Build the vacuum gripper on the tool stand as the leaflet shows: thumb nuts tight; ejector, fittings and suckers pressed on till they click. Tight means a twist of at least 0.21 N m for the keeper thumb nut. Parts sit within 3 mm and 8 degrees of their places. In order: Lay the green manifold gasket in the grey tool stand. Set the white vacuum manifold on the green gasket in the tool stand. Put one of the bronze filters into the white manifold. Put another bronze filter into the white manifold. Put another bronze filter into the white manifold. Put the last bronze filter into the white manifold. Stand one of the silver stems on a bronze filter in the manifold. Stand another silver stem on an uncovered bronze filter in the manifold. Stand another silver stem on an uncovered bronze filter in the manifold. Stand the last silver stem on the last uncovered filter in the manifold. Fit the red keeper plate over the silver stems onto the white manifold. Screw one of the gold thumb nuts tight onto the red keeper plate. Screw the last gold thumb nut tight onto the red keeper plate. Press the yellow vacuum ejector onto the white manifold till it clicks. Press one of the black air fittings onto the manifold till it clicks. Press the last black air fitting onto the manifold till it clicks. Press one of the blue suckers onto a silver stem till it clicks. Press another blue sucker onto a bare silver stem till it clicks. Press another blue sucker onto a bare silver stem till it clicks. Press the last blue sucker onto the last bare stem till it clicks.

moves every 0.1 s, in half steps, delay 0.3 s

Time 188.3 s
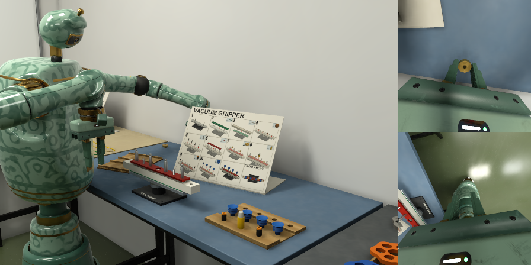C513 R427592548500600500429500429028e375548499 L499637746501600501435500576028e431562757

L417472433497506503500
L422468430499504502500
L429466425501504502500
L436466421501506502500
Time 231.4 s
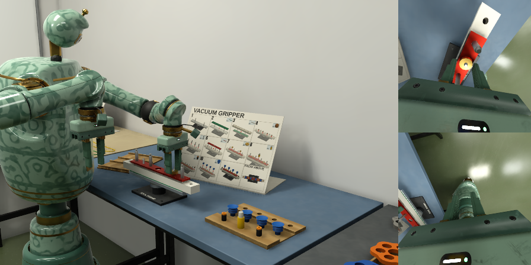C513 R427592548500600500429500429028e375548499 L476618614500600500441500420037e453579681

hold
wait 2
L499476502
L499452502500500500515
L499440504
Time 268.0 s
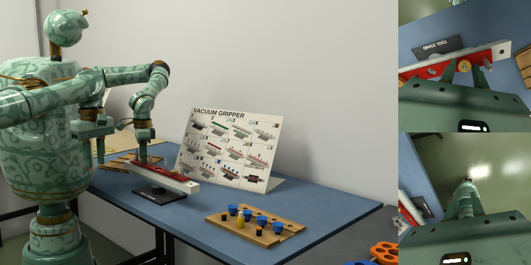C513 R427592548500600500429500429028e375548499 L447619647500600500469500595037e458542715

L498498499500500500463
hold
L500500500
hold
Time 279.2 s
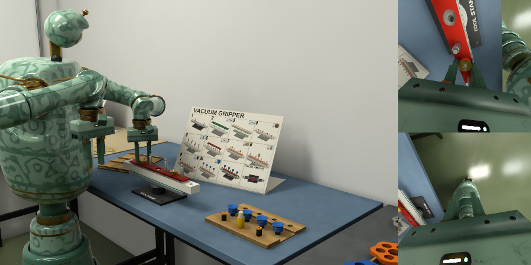C513 R427592548500600500429500429028e375548499 L447619647500600501401501487030e452579718

hold
hold
hold
L496500501499502502510
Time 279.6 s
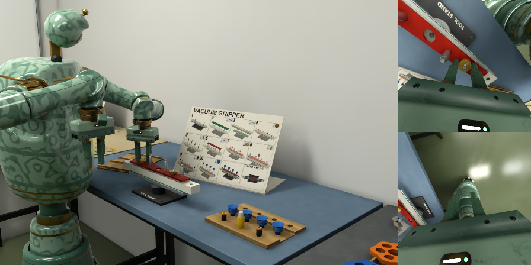C513 R427592548500600500429500429028e375548499 L447619647501600500406500535029e450583718

L496500501499502502508
hold
hold
hold
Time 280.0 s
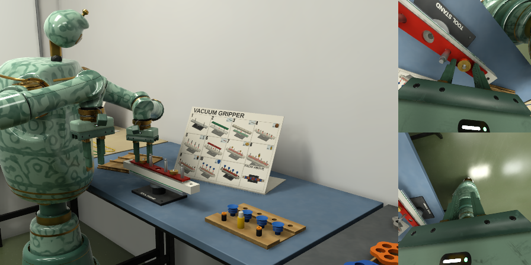C513 R427592548500600500429500429028e375548499 L447620647500600500407500536039e450583718

hold
R512512483500500500514 L498476499e508484496
R527524462 L498452499e519462493
R537538443500502500500 L501440496e523446493
R547546431 L504438495500498500500e524440491
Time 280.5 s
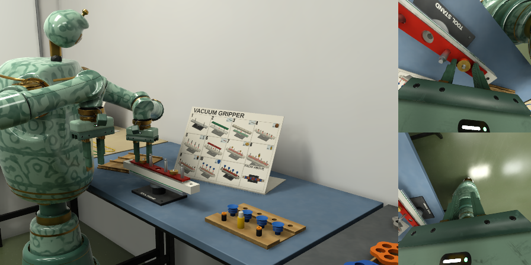C513 R427592548500600500429500429028e375548499 L447619647500600500407500537037e450583718

R552550424 L506440487500488500500e521440486
R549552419 L509446480500476500500
R536548415499502497500 L514448471500468500500
R521544416 L515448465500464500500
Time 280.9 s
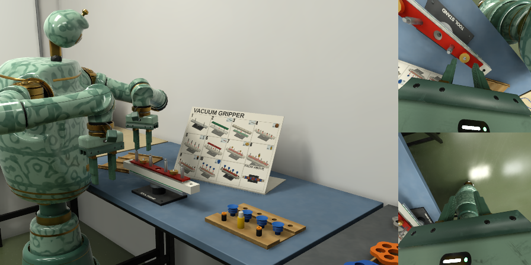C513 R436602535499600500428500430042e373549499 L447606646500600500406500535037e455573716

R503534432 L516446463500464500500
R492524453 L515446465500464500500
R493512477500502500500 L515444465500462500500
R498504493 L516446463500462500500
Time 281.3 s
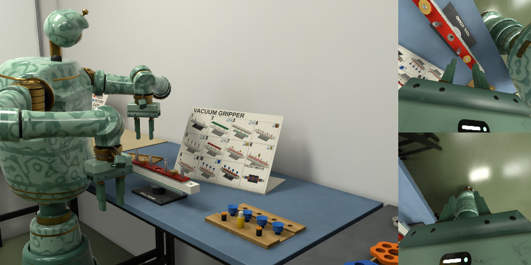C513 R443612517500600500428500431042e373551499 L450594639500600500401500511037e459559710

R500500500498500499500 L518446464498464499500
L518446464498464499500
L515444465500464500500
L515446465500464500500
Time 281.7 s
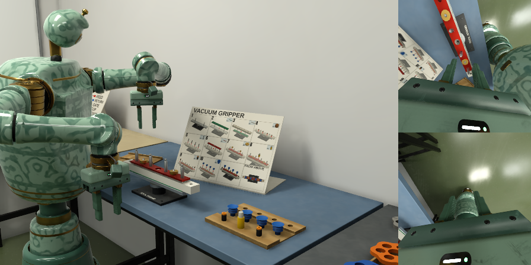C513 R442615512500600500427500431042e371551499 L454582631500600501402500482037e460545703

L515446465498464499500
L517448468499462497500
L516452476501462498500
L515458486500464500500
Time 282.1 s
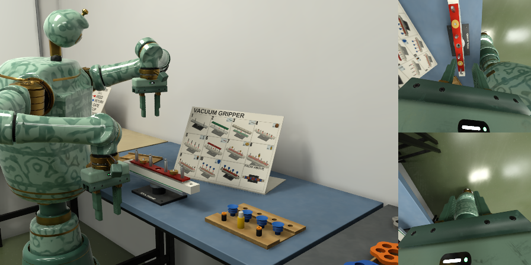C513 R442615512500600500427500431042e371551499 L457570623499600500410499455037e458532695

L515466499498464499500
L515474513498464499500
L513480525500464500500
L512486535500464500500
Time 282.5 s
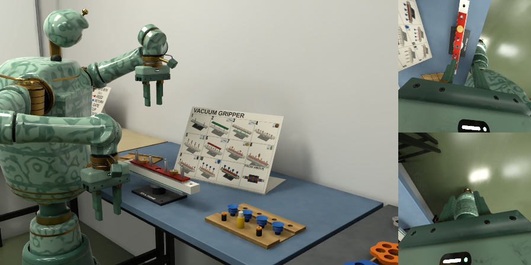C513 R442615512500600500427500431042e371551499 L461560618500600500427500432037e455521690

L510494547500464500500
L511500558500462500500
L512502562500462500500
L513504565502464501500
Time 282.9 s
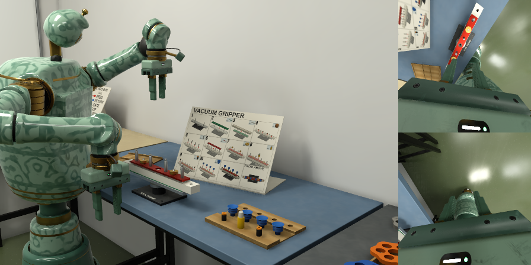C513 R442615512500600500427500431042e371551499 L464557624500600500449499414037e453516694

L510504566502464501500
L510506566502464501500
L512506567500464500500
L511504564500464500500
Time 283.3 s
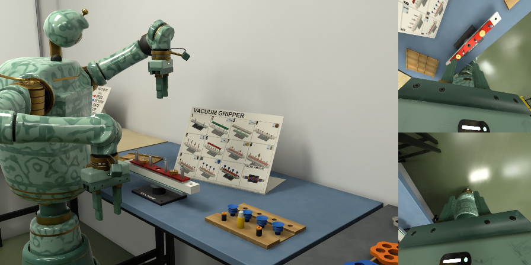C513 R442615512500600500427500431042e371551499 L467558638500600500476500403037e451514707

L510504566502464501500
L510504566502464501500
L510506566502462501500
L512506567502462501500
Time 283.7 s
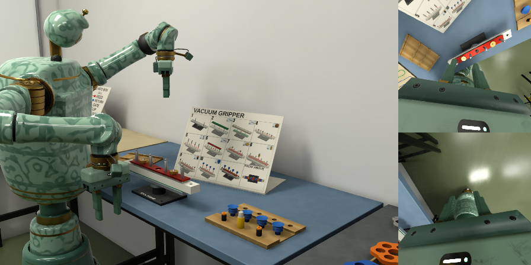C513 R442615512500600500427500431042e371551499 L469559651500600499501499400037e447514721

L513504565500464500500
L511504564500464500500
L507506563502464501500
L505506563502464501500
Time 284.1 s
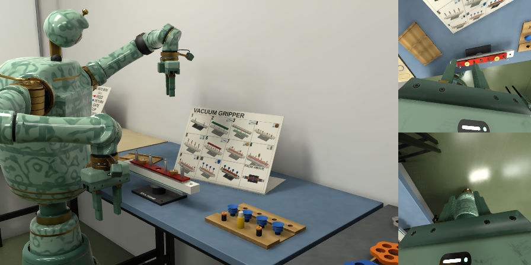C513 R442615512500600500427500431042e371551499 L473560668500600500532500405037e442514732

L498508560500464500500
L488512557500464500500
L479512552502462501500
L470514547502462501500
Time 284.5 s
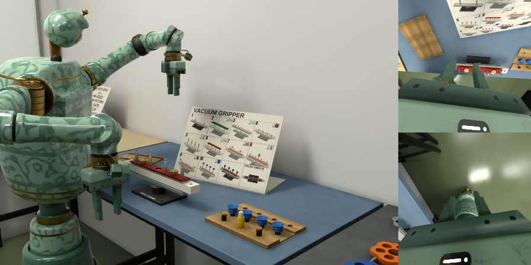C513 R442615512500600500427500431042e371551499 L475562682500600499558500418037e436516742

L461516544502464501500
L452518544502464501500
L451518541499464502500
L451518541499464502500
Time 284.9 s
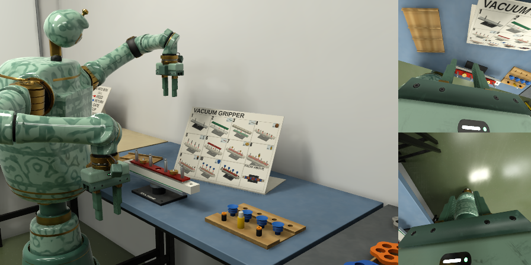C513 R442615512500600500427500431042e371551499 L469565693500600500579499438037e428518752

L451518541502464501500
L449520540502464501500
L449520540501464503500
L449518540501464503500
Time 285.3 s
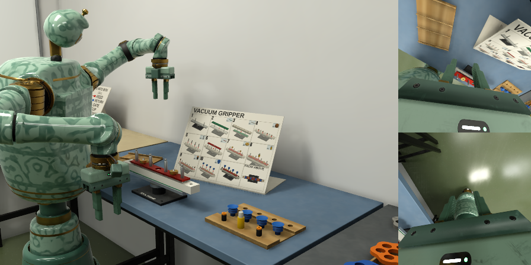C513 R442615512500600500427500431042e371551499 L459569703501600499593499463037e418523761

L452518539501464503500e457556528
L455518536502466501500
L465514531502474501500
L474508521501482503500
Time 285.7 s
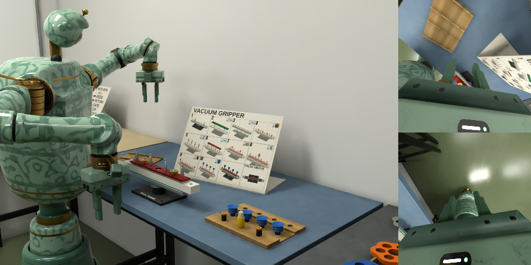C513 R442615512500600500427500431042e371551499 L448574712501600499600499490037e407531769

L486504510
L497500503502498501500
hold
hold
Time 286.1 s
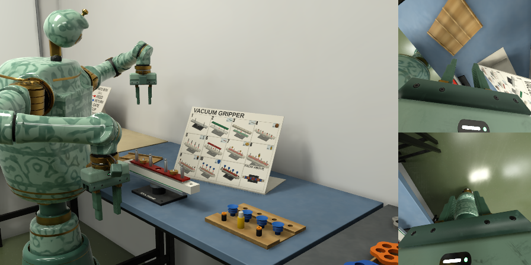C513 R442615512500600500427500431042e371551499 L441576717500600499600500508037e399542773

hold
hold
B500499502
B499496510
B498491521
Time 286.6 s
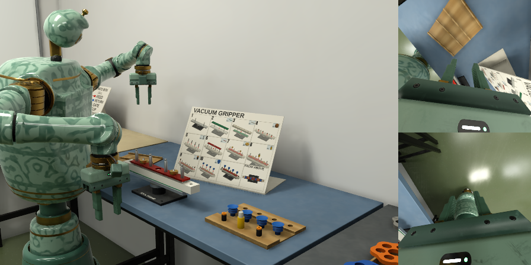C513 R442615512500600500427500431042e371551499 L441576718500600500600500509037e399542773

B498485532
R499500497 B498481542
B497477551
B497473559
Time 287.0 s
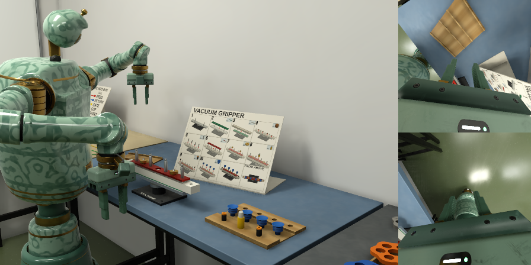C513 R447614513500600500431500428042e375551497 L436577719500600500599500513037e394542773

B497470567
B496468572
B496467574
B496466576
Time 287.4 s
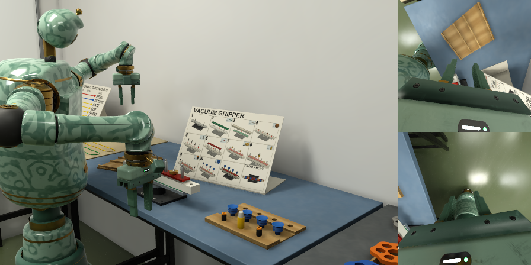C513 R465614518500600500443500418042e394551491 L420576719500600500596500529037e371542766

B496465577
B497466576
B497467572
B497470567
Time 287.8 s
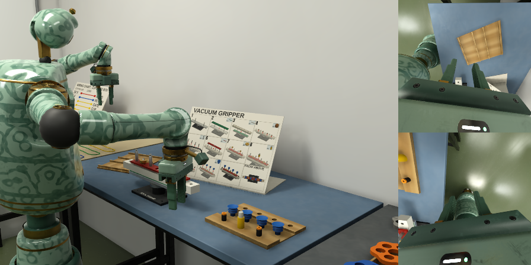C513 R487615530500600500464500407042e425551487 L398576715500600500586500551037e340542750

B497473561
B497477552
B497481543
B498485534
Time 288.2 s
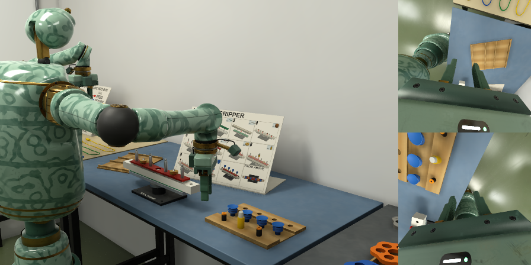C513 R504615544500600500483500402042e455551491 L381576708500600500575500566037e313542728

B498489523
B499495511
hold
hold
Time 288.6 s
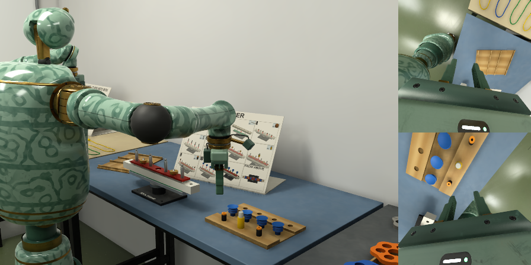C513 R514615556500600500497500400042e472551496 L368576701500600500564500577037e300542712

hold
hold
E496500
E478500
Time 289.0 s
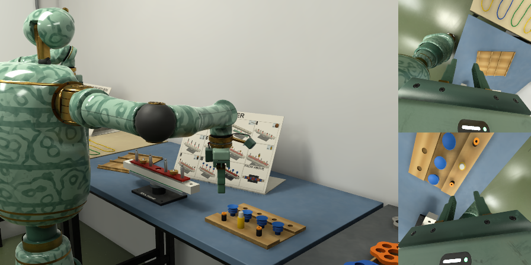C513 R515615558500600500498500400042e475551497 L367576701500600500564500577037e298542709

E448500
E417500
E397500
E396500
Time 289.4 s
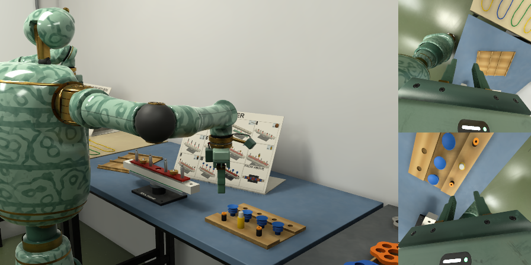C513 R515615557500600500498500400042e475551497 L367576701500600500564500577037e298542709

E415500
E448500
hold
hold
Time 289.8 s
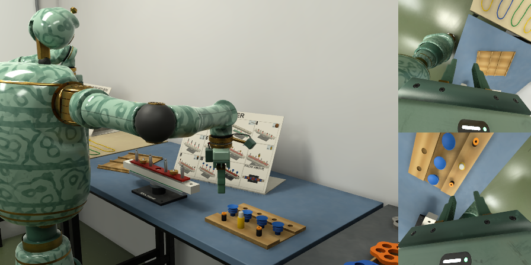C513 R515615557500600500498500400042e475551497 L367576701500600500564500577037e298542709

hold
hold
hold
hold
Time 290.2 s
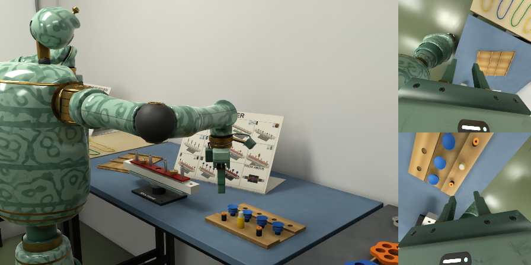C513 R515615557500600500498500400042e475551497 L367576701500600500564500577037e298542709

R522510498
R546524496
R566536493500498500500
R574542490
R557540492
R532534495
